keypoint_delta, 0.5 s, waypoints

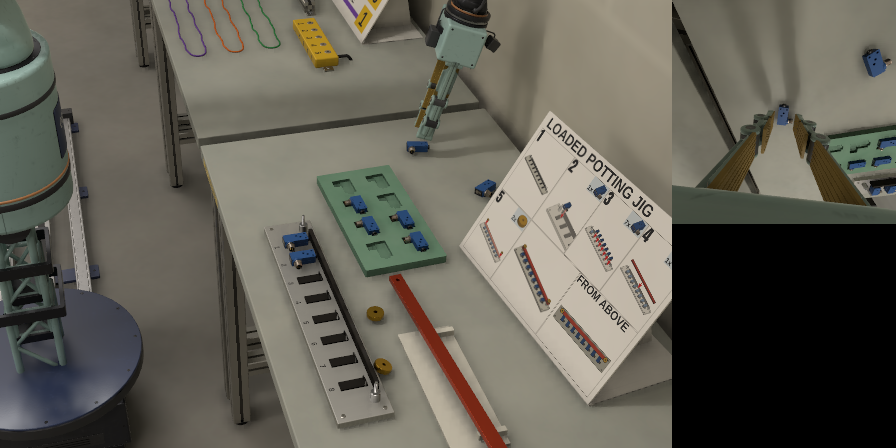R 213 1041 1736, -25 96 -7, 0 -7 -100, 38. Base. Camera 1957, 1 60 80, 100 -2 0

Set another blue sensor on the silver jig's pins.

R498530499504500502503501502 B500500500
